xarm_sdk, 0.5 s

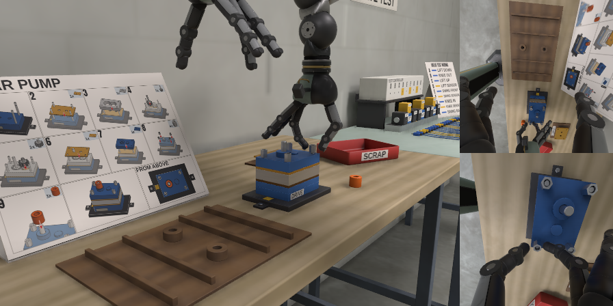R 415 -43 117, 0 0 -100, 98 19 0, 21, tips 0 -20 145, 23 103 129, 0 19 147, -23 102 129. L 426 254 292, 0 0 -100, 100 0 0, 126, tips 0 76 145, 23 -103 129, 0 -74 147, -23 -103 129. Base. Camera -32 737 287, 65 -73 -21, -75 -66 -1
right.set_servo_cartesian([414.7, -43.4, 116.8, 180.0, 0.0, 101.2])
right.set_gripper_position(144)
right.move_thumb(0.0, -20.4, 145.2)
right.move_index(23.0, 103.0, 128.8)
right.move_middle(0.0, 18.7, 146.6)
right.move_ring(-23.0, 102.4, 129.1)
left.set_servo_cartesian([426.0, 254.0, 292.1, 179.9, 0.1, 89.8])
left.set_gripper_position(850)
left.move_thumb(0.0, 75.5, 145.0)
left.move_index(23.0, -102.6, 128.8)
left.move_middle(0.0, -74.1, 146.5)
left.move_ring(-23.0, -102.7, 129.1)
base.move(0.0, 0.0, 0.0)

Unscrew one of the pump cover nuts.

right.set_servo_cartesian([414.6, -43.8, 116.8, 180.0, 0.0, 101.3])
right.set_gripper_position(0)
right.move_thumb(0.0, -7.5, 142.8)
right.move_index(23.0, 103.4, 128.3)
right.move_middle(0.0, 4.1, 141.9)
right.move_ring(-23.0, 103.4, 128.1)
left.set_servo_cartesian([426.0, 254.1, 292.0, 179.9, 0.1, 89.8])
left.move_thumb(0.0, 75.7, 144.9)
left.move_index(23.0, -102.7, 128.7)
left.move_ring(-23.0, -102.2, 129.2)
base.move(0.0, -0.1, 0.0)
